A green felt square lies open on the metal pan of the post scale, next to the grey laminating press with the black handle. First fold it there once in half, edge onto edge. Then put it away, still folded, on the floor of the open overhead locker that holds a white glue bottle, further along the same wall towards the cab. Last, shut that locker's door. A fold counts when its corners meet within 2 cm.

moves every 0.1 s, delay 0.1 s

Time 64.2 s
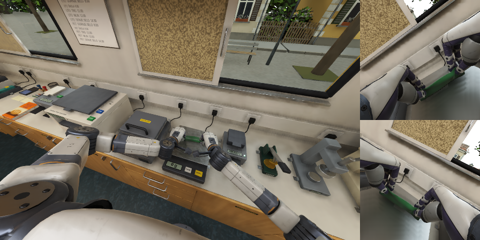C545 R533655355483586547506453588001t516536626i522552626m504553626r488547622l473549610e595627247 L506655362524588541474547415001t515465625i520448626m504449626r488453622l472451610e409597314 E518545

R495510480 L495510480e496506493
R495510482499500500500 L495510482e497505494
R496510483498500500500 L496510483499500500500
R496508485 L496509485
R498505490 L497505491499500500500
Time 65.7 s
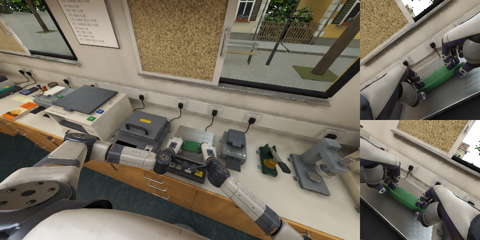C545 R530661342483587546506454589018t515531624i521563626m504564625r487564622l472565610e594631237 L503661349524588540474546415017t515469625i521438626m504437625r487438622l472435610e406601309 E518545

Ri500502500m500501500r500501499 Lt500502500r500496500
Ri500499500 Li500499500
R499495497l500501500 L500496497l500499500
R498488493 L499489494
R499483492499499500500 L496482492
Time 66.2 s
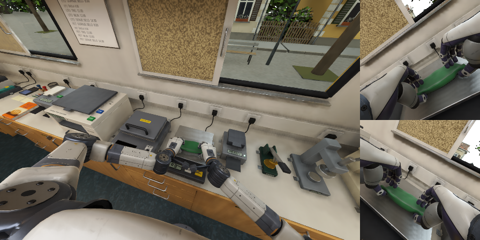C545 R529659341483587546506454589025t515527624i521567625m504566625r487566621l472569609e595630236 L502659347524588540474546415025t515473625i521434625m504434625r488433622l472431609e405601309 E518545

R500483493499497500500 L492480494500502500500
R502484496497493499500 L487477499499506499500
R504485499495488498500 L481472503498511497500e466465493
R506485502494484498500 L475467507500512495500e460459487
R505486503494482498500 L471464512502511495500e460459481
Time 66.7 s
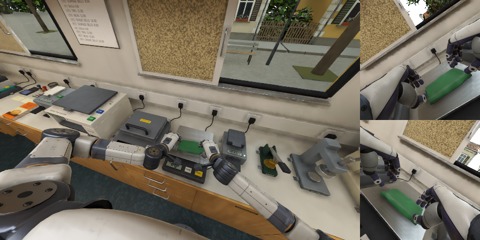C545 R530652339479590539494459591025t515527624i521567625m504566625r487567621l472569609e602625240 L496648347530588536466545418025t515473625i521434625m504434625r488433622l472431609e396592307 E518545

R505489505494481497500 L469463516505507495500e465465477
R505493506495481496500 L468462520509503494500e471470476
R504496507496482496500 L470466521510501495500
R502498507498482495500 L475472518508500496500
R501499508499482494500 L483481513505500497500
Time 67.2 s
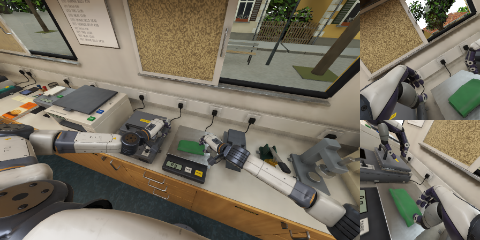C545 R532648341475594523459468585025t515527624i521567625m504566625r487567621l472569609e617603255 L480628357541579545464559428025t515473625i521434625m504434625r488433622l472431609e378573295 E518545

R501500508499481494500e508457530 L492491506503500498500
R501501508498481495500e504453533 L498498502
R501502509498482495500e499450534
R501503510498482494500e493457531
R502502510499483494500e490476522
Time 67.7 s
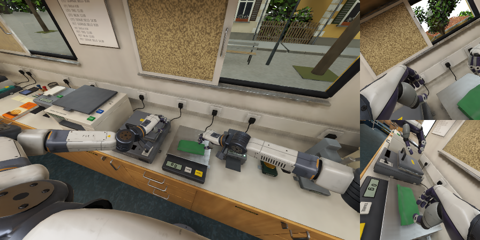C545 R533649345479597514433475570025t515527624i521567625m504566625r487567621l472569609e618585267 L478625358542578547465562429025t515473625i521434625m504434625r488433622l472431609e377572293 E518545

R501502510499483494500
R500502508498482494500
R499502507498482495500
R499502506499485496500
R499501505500489497500
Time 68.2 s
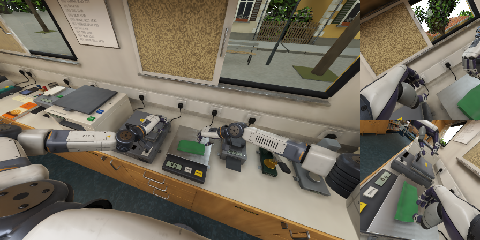C545 R533650349486599507413484546025t515527624i521567625m504566625r487567621l472569609e612581276 L478625359542578547465562429025t515473625i521434625m504434625r488433622l472431609e377572293 E518545

hold
hold
hold
R500506501500497499500t500490500i500511500m500511500r500511500l500511500
R500513503499494498500
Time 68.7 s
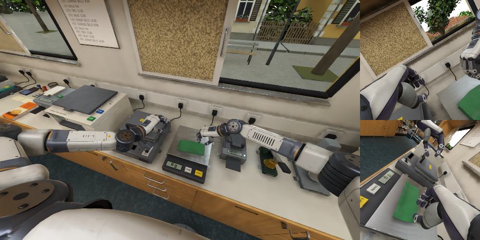C545 R533651350488599506409487539029t515525624i521569625m504569625r487569621l472572609e609583278 L478625359542577547465562429025t515473625i521434625m504434625r488433622l472431609e377572293 E518545

R498517504499492498500
R499516504499492498500
R499513503
R500511501500498499500
R500510500
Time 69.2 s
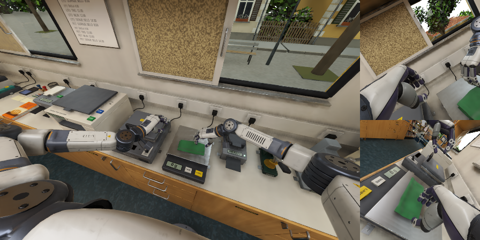C545 R533658351490599503405490529046t515517624i521577625m504577625r487577621l472580609e603589280 L478625358542578547465562429025t515473625i521434625m504434625r488433622l472431609e377572293 E518545

R501510500500500500500e497502501
R500509500
R500509500
R499509500
R500509500
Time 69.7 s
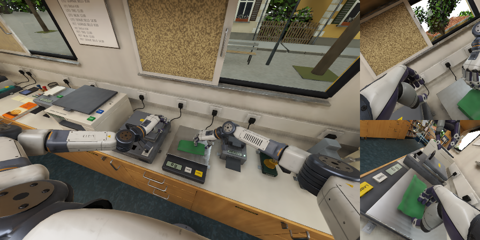C545 R533663351490599503405490529046t515517624i521577625m504577625r487577621l472580609e602590280 L478625358542578547465562429025t515473625i521434625m504434625r488433622l472431609e377572293 E518545

hold
R501503500
hold
hold
Rt500505500i500495500m500495500r500495500l500494500
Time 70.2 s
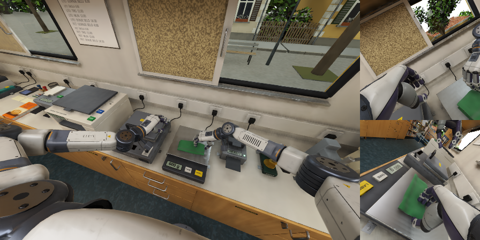C545 R533664352490599503405490529046t515517624i521577625m504577625r487577621l472580609e601591280 L478625359542577547465562429025t515473625i521434625m504434625r488433622l472431609e377572293 E518545

R500503500
Ri500495500m500495500r500495500l500494500
Rt500504500i500495500m500495500r500495500l500495500
Rt500504500i500495500m500495500r500495500l500495500
Ri500495500m500495500r500495500l500495500
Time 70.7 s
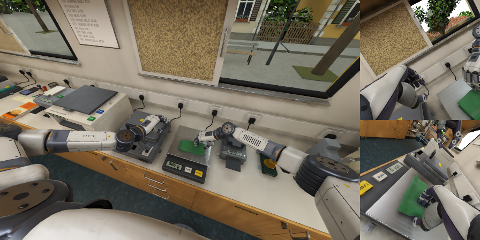C545 R533664352490599503405490529035t515521624i521571625m504570625r487570621l472571609e601591280 L478625359542577547465562429025t515473625i521434625m504434625r488433622l472431609e377572293 E518545

R501503500t500504500i500495500m500495500r500495500l500495500
Rt500504500i500495500m500495500r500495500l500495500
Rt500504500i500495500m500495500r500495500l500495500
Rt500505500i500495500m500496500r500495500l500495500
Rt500505500i500495500m500496500r500495500l500495500
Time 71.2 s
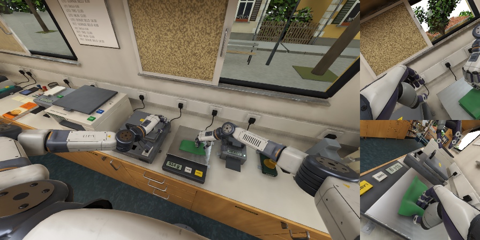C545 R533664352490599503405489529023t515525624i521564626m504563625r487562621l472563609e601591280 L478625359542577547465562429025t515473625i521434625m504434625r488433622l472431609e377572293 E518545

Rt500505500i500494500m500496500r500495500l500495500
Rt500505500i500494500m500496500r500495500l500495500
Rt500505500i500494499m500496500r500495500l500495500
Rt500506500i500493500m500496501r500495500l500495500
Rt500507499i500493499m500496500r500495500l500495500
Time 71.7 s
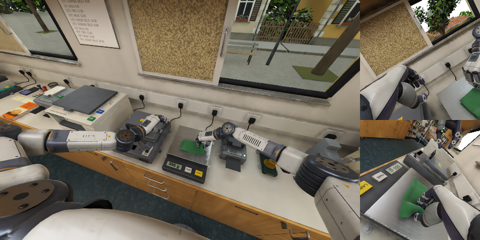C545 R533664352489599503405489529012t515531625i521557626m504557625r487554622l472555609e601591280 L478625359542577547465562429025t515473625i521434625m504434625r488433622l472431609e377572293 E518545

Rt500508499i500492499m500495500r500495500l500495500
Rt500504499i500497499m500494500r500495500
Rm500494500
Rt500508498i500494498m500498499
Rt501516496i500493497m500498498
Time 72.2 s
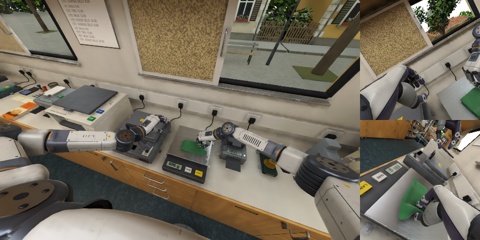C545 R533664352489599504405489529008t515529626i521551626m504552626r487547622l472549609e601591280 L478625359542577547465562429025t515473625i521434625m504434625r488433622l472431609e377572293 E518545

Rt502521495i499491497m500497498
Rt502523493i499491496m500496498
hold
Ri499489496
hold
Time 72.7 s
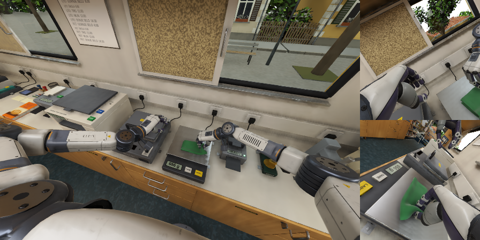C545 R533664352490599503405489529006t515532625i521552626m504553625r487547622l472549609e601591280 L478625359542577547465562429025t515473625i521434625m504434625r488433622l472431609e377572293 E518545

hold
hold
hold
hold
hold
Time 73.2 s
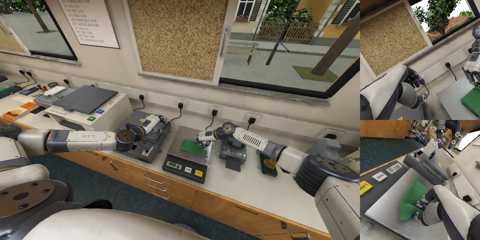C545 R533664352490599503405489529006t515532625i521551626m504553625r487547622l472549609e601591280 L478625359542577547465562429025t515473625i521434625m504434625r488433622l472431609e377572293 E518545

hold
hold
hold
R499495500500501500500 L500487502502500499500t500494500i500504500m500505500r500505500l500505500
R497486501500503501500 L500472504505499499500
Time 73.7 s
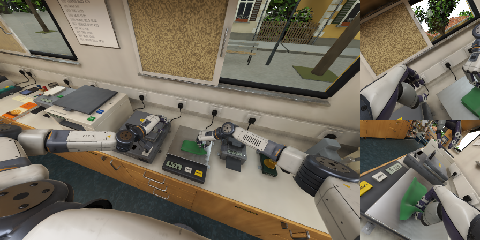C545 R533663352490599503405489529005t515532625i521551626m504553625r487547622l472549609e601591280 L478625359542577547465562429024t515473625i521434625m504434625r488434622l472431609e377572293 E518545

R496479501500504501500 L499459505508499498500t500494500i500504500m500505500r500505500l500505500
R495477501501504502500 L498454504509500498500t500495500i500505500m500505500r500505500l500505500
R495477500501504502500 L498450504510500498500t500495500m500505500r500505500l500505500
R495478501501506502500e509483501 L499449505510499498500t500495500i500505500m500505500r500505500l500505500
R495477502501511501500e511477501 L500450506510499498500t500495500i500505500m500505500r500505500l501505500
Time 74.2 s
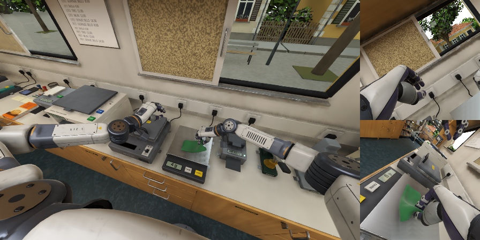C545 R530652352487599506408486537005t514532625i521552626m504553625r487547622l472549609e606585280 L477599362544567560469574440006t515463625i521442625m504443625r488443622l472441609e373565289 E518545

R495474502501515502500e512472501 L500451505510500497500t500495500i500505500m500505500r500505500l501505500
R493471501502518503500e511466502 L500451503510500497500t500495500i500505500m500505500r500505500l500505500
R492470500502519503500e508464503 L500450501510499497500t500497499i500501499m500501499r500503500l500503500
R493470500502519503500e507475500 L501450498510500497500t500492498i499504499m500502499
R494470500502519503500e508491495 L502450497509501497500t501487496i499506498m500503499
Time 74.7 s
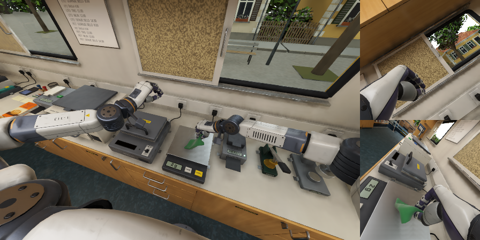C545 R527639353486598512422481560005t513532625i521551626m504553626r487547622l472549609e610571281 L477575363546555570472584453000t515458625i521446625m504449625r488449622l472447609e372562287 E518545

R496470500502519503500 L504451495508502497500t501489496
R499469501502520503500 L505450493507503496500t501497499i500503499m500501500
R502468501504519503500 L505452490506504495500
R505467500507518503500 L506451488506504495500
R508465499510517504500t505520494 L506451486506504495500
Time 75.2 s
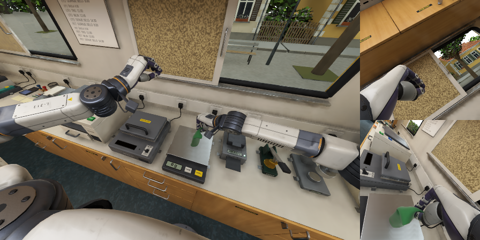C545 R526622353486596523447474581005t511532625i521551626m504554626r487547622l472549609e614571277 L480549360553542574476591465000t515456624i521446626m504449625r488449622l472447609e371558285 E518545

R510465498510517504500 L507452485506504495500
R513464498510517504500 L508453485506504495500
R514464497510516504500e506502493 L508453485506504495500
R515463496511516504500e506498494 L507452485506504495500e506493510
R514461495511516503500e504497497 L507453486506504496500
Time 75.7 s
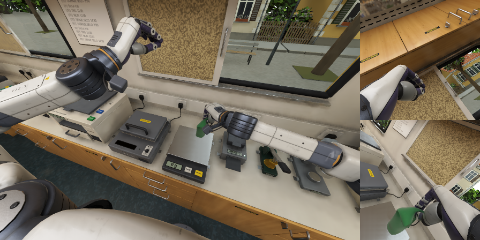C545 R532603353489590543475455586005t510533625i521551626m504555626r487547622l472549609e618576272 L484524352561530573482596477000t515456624i521446626m504449625r488449622l472447609e373557288 E518545

R514460494511516502500 L506458487506503496500
R513462493511515500500 L505468489505503497500
R512461492512515499500 L503481494
R512460491513514498500
R511459491513514498500e493488510 L499500500500500499500
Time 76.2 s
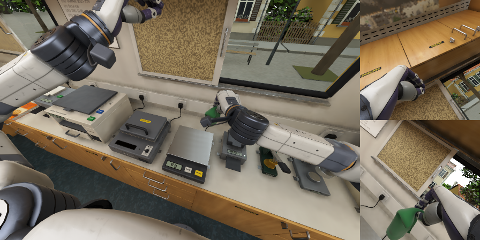C545 R540582350501578563500437578005t509534625i521551626m504555627r487547622l472549609e618574272 L487507347566521572485598485000t515456624i521446626m504449625r488449622l472447609e376554294 E518545

R511458490512515498500e491484513 L499500500
R510457489512515498500e488482515
R510457489512515497500e488482515
R509456489512514497500e489480514
R509454488512512497500e490475511
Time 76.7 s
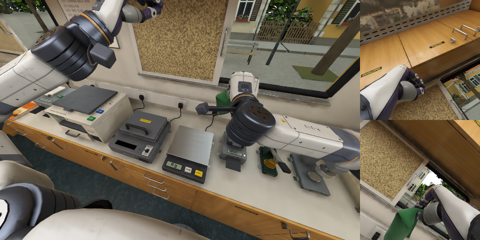C545 R548556344524560577517420557004t509534624i521551626m504556627r487547622l472549609e613565279 L486507347566521572486598485000t515456624i521446626m504449625r488449622l472447609e376554294 E518545

R508451486512509496500
R508448485512507495500
R508446484512505494500e499470499
R507445483512504494500e501467496
R506446483511504495500e500469496 Lt500497498
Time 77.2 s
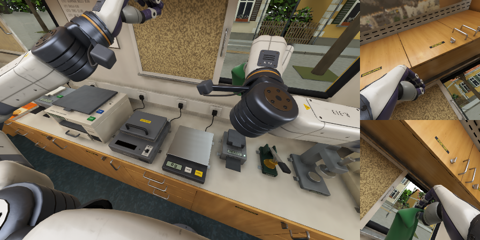C545 R552528337537540584516408537004t508535624i521551626m504556627r487547622l472549609e612550280 L486507347566521572486598485000t515456624i521446626m504449625r488449622l472447609e376554294 E518545

R505447484511505495500e499470496
R504455486510504496500e499474495
R504465489508503496500e501481494
R503481494e501490496
R501493498
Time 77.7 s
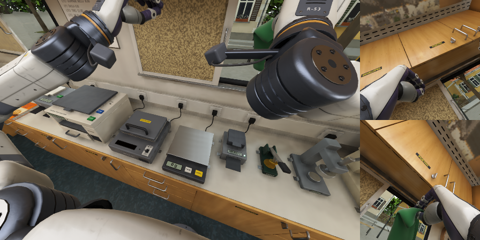C545 R555508330545525586511403522004t508535624i521551626m504556627r487547622l472549609e612539278 L486507347566520572486598485000t515457624i521447626m504449625r488449622l472447609e376554294 E518545

R500499500501500500500
R500500501 Lt501496499
Lt501495499
hold
hold
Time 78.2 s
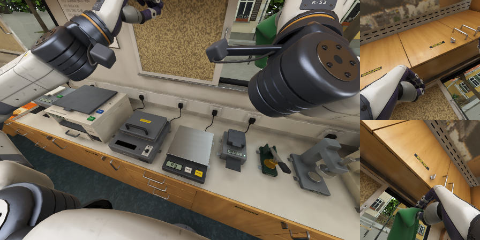C545 R555507330545524586511403521004t508535624i521551626m504556627r487547622l472549609e612538278 L486507347566521572486598485000t515457624i521447626m504449625r488449622l472447609e376554294 E518545

hold
hold
Lt500496499
hold
hold
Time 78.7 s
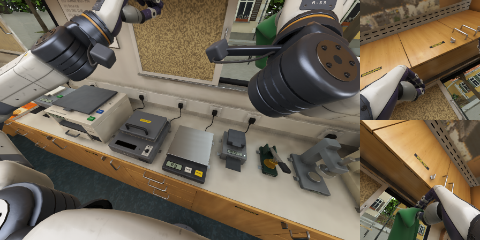C545 R555507330545524586511403521004t508535624i521551626m504556627r487547622l472549609e612538278 L486507347566521572486598485000t515457624i521447626m504449625r488449622l472447609e376554294 E518545

hold
hold
hold
hold
hold
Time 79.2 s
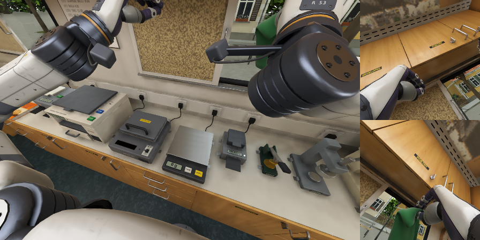C545 R555507330545524586511403521004t508535624i521551626m504556627r487547622l472549609e612538278 L486507347566521572486598485000t514457624i521447626m504449625r488449622l472447609e376554294 E518545

hold
hold
hold
hold
hold
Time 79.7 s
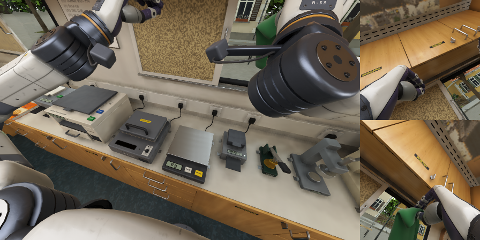C545 R555507330545524586511403521004t508535624i521551626m504556627r487547622l472549609e612538278 L486507347566521572486598485000t514457624i521447626m504449625r488449622l472447609e376554294 E518545

hold
hold
hold
E489489
E463463
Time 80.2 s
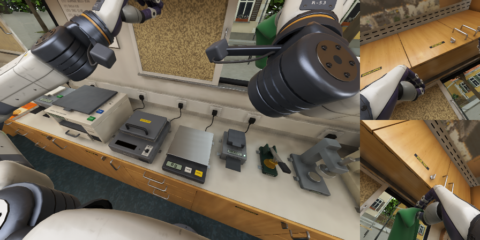C545 R555507330545524586511403521004t508535624i521551626m504556627r487547622l472549609e612538278 L486507347566521572486598485000t514457624i521447626m504449625r488449622l472447609e376554294 E518545

E429429
E396397
E374374
E366366
E375374
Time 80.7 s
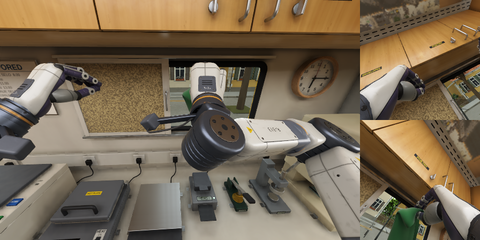C519 R505517342503524597501403524004t508535624i521551626m504556627r487547622l472549609e579548320 L436517327528521594494598480000t514457624i521447626m504449625r488449622l472447609e360564231 E492519

E399399
E435435
hold
hold
hold
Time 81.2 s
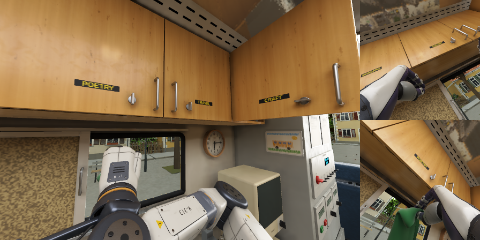C495 R456526336462524589490403522004t508535624i521551626m504556627r487547622l472549609e533558347 L400526294486521597503598480000t514457624i521447626m504449625r488449622l472447609e371573175 E467494

hold
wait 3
B500497500
B499492500
B499485500
B500477500
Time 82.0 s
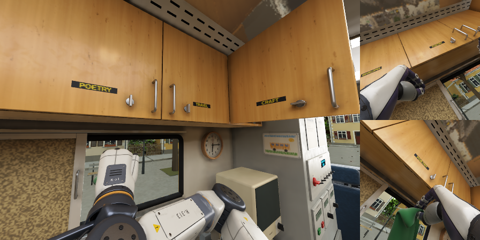C494 R456527336461524589490403522004t508535624i521551626m504556627r487547622l472549609e533558348 L400527293485521597503598480000t514457624i521447626m504449625r488449622l472447609e373573174 E467494

B500470500
B500464499
B500458499
B499453499
B499447500
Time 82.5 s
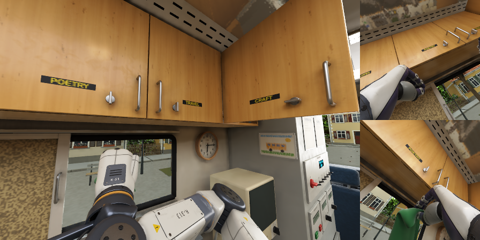C494 R456527336461524589490403522004t508535624i521551626m504556627r487547622l472549609e532558347 L400527293485521597503598480000t514457624i521447626m504449625r488449622l472447609e372573174 E467494

B500443500
B499438499
B499435499
B500431499
B499429499
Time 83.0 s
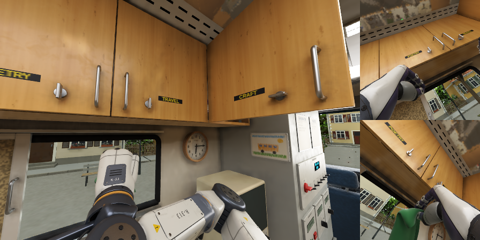C494 R456527336461524589490403522004t508535624i521551626m504556627r487547622l472549609e536558350 L400527293485520597503598480000t514457624i521447626m504449625r488449622l472447609e375574177 E467494

B499428499
B500428500
B500426500
B499427499
B499426499
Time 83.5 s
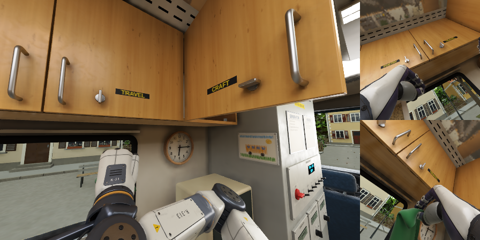C494 R456526336461524589490403522004t508535624i521551626m504556627r487547622l472549609e532558347 L400526293485521597503598480000t514457624i521447626m504449625r488449622l472447609e371573174 E467494

B500428499
B500432499
B500434499
B500438499
Li500502499 B499443500
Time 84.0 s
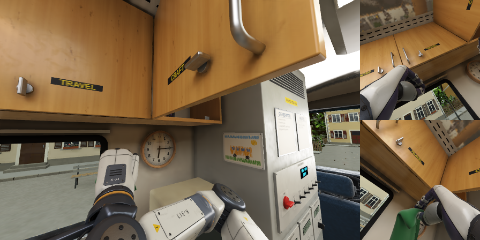C494 R456527336461524589490403522004t508535624i521551626m504556627r487547622l472549609e532558347 L400526293485521597503598480000t514457624i521447626m504449625r488449622l472447609e371573174 E467494

B500447500
B501452499
B500457499
B499464500
B500470500
